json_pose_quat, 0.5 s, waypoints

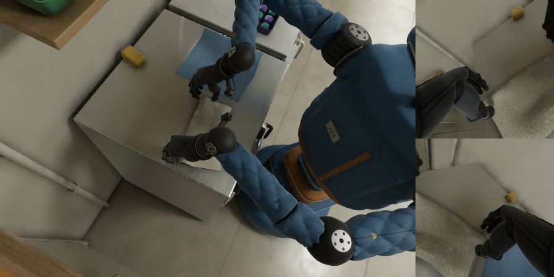R 488 -312 899, -11 9 -99, 78 -61 -14, 39, tips 17 19 123, 26 74 124, 6 75 125, -15 75 121. L 614 -132 901, -8 5 -100, -83 56 9, 40, tips 17 -19 123, 26 -75 124, 6 -75 124, -15 -75 121. Camera 694 107 1618, -21 -34 -92, -94 32 9
{"right": {"position": [0.488, -0.312, 0.899], "rotation": [0.064, -0.897, -0.436, 0.029], "gripper": 0.039, "thumb": [0.017, 0.019, 0.123], "index": [0.026, 0.074, 0.124], "middle": [0.006, 0.075, 0.125], "ring": [-0.015, 0.075, 0.121]}, "left": {"position": [0.614, -0.132, 0.901], "rotation": [0.023, 0.469, -0.882, -0.038], "gripper": 0.040, "thumb": [0.017, -0.019, 0.123], "index": [0.026, -0.075, 0.124], "middle": [0.006, -0.075, 0.124], "ring": [-0.015, -0.075, 0.121]}}

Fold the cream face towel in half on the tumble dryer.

{"right": {"position": [0.491, -0.311, 0.871], "rotation": [0.064, -0.897, -0.436, 0.030], "gripper": 0.032, "thumb": [0.017, 0.027, 0.122], "index": [0.026, 0.071, 0.124], "middle": [0.006, 0.073, 0.125], "ring": [-0.015, 0.071, 0.121]}, "left": {"position": [0.616, -0.133, 0.873], "rotation": [0.023, 0.469, -0.882, -0.039], "gripper": 0.032, "thumb": [0.017, -0.027, 0.122], "index": [0.026, -0.070, 0.124], "middle": [0.006, -0.074, 0.124], "ring": [-0.015, -0.071, 0.121]}}
